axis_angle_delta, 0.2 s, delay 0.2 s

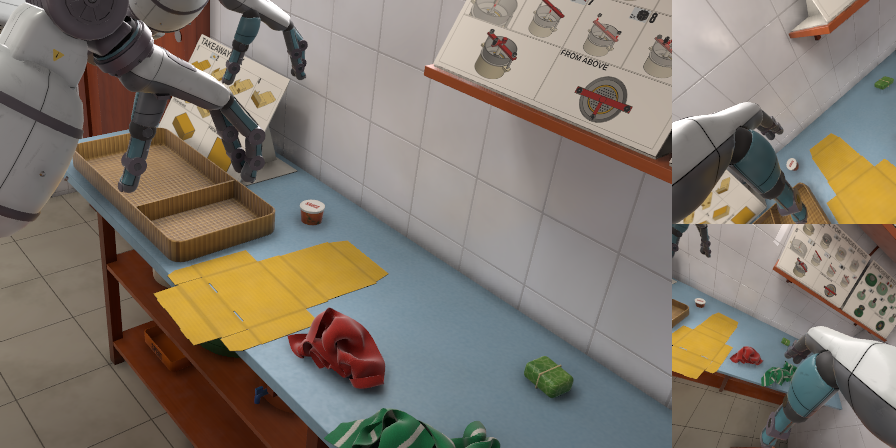R 394 -570 479, 0 0 -100, 100 0 0, 119, tips 21 -14 152, 30 130 154, 6 130 155. L 685 -107 422, 0 0 -100, -100 0 0, 119, tips 21 14 152, 30 -130 154, 6 -130 154. Base. Camera 153 -1365 893, 43 75 -50, 89 -45 8

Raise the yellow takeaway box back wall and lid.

right position: 0.0 0.0 0.0; rotation: 0.57 -0.82 0.02 0.1
left position: 0.0 0.0 0.0; rotation: 0.97 -0.20 0.17 0.1
base: 1.3 -6.9 3.3
